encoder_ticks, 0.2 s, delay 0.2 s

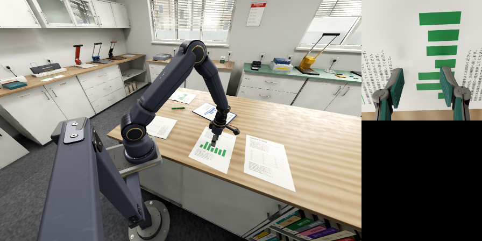R joints -1 41 -2 109 3 31 48, 516 -2 39, 0 0 -100, -78 -63 0, 48. Camera 143 -380 570, 30 73 -61, 92 -38 0
2032,2509,2021,3283,2086,2403,2594,48

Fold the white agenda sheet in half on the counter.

2035,2552,2022,3277,2088,2364,2590,48
